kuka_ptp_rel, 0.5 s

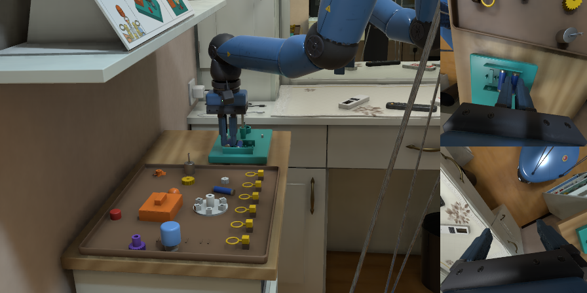R joints 35 -6 118 0 -112 -35, 334 -391 157, 0 0 -100, 0 100 0, 94. L joints -23 15 73 0 -89 -48, 494 43 51, 0 0 -100, 94 34 0, 13. Torso joints 845. Base. Camera -92 1110 481, 47 -81 -34, -87 -48 -5

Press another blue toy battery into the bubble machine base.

R: PTP_REL {A1 -0.06, A2 0.05, A3 -0.04, A4 -0.02, A5 -0.03, A6 0.05}
L: PTP_REL {A1 -0.17, A2 0.24, A3 -0.79, A4 -0.47, A5 0.33, A6 0.19}
L: GRIP(27.8)
